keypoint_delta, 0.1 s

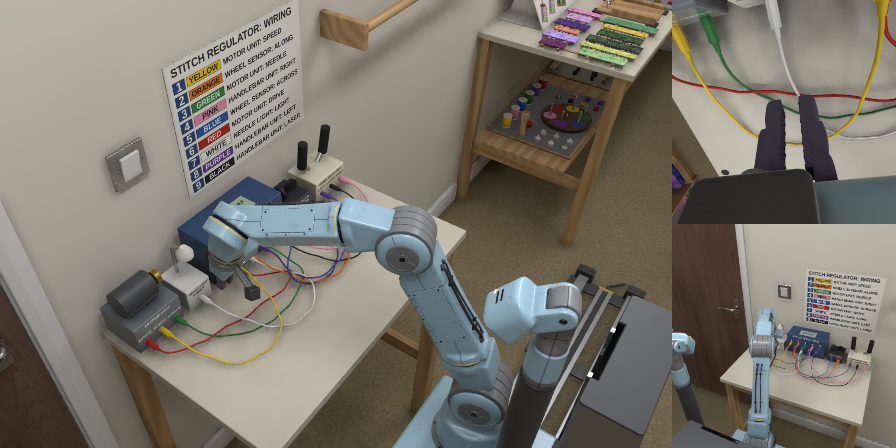R -243 968 883, -22 96 16, 59 0 80, 12. Base. Camera 1939, 0 67 74, 100 1 0

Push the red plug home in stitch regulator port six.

R514503542507502495507502495 B500500500
